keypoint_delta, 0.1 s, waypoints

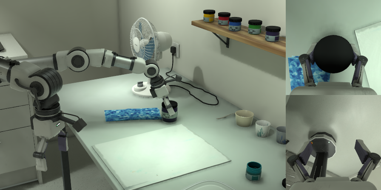R -250 567 953, 0 100 0, -33 0 -94, 96. L 113 756 1698, 40 92 4, 9 0 -100, 70. Camera 806, -1 37 93, 100 2 0

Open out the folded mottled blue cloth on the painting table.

R500500500500500501500500501 L500501500499501509500500493
